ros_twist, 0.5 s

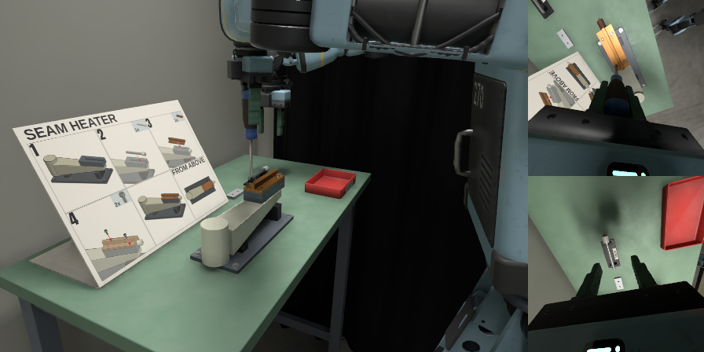R 578 -337 1009, -1 0 -100, -99 10 1, 52. L 501 -6 1108, 1 0 -100, -68 73 -1, 29. Base. Camera 206 681 1239, 34 -88 -33, -93 -36 1

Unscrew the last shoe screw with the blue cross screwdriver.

right_twist: {linear: {x: 0.000, y: 0.000, z: 0.000}, angular: {x: 0.00, y: 0.00, z: 0.00}}
right_gripper: {position: 0.052}
left_twist: {linear: {x: -0.005, y: 0.001, z: 0.000}, angular: {x: -0.04, y: 0.01, z: 2.13}}
left_gripper: {position: 0.000}
cmd_vel: {linear: {x: 0.000, y: 0.000}, angular: {z: 0.000}}
